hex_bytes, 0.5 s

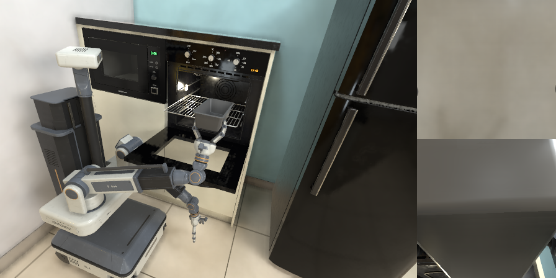R 47 337 790, 15 -87 47, 95 0 -31, 98, tips 0 -59 146, 12 57 147, -12 55 147. L 57 1217 921, 22 97 -7, -30 0 -95, 126, tips 0 75 145, 12 -74 147, -12 -74 147. Camera 1422, 5 47 88, 99 -11 0

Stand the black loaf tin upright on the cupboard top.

8A5682CE08017EB801577800800800800800800800800800800800800800800800000800800800800800800800800800
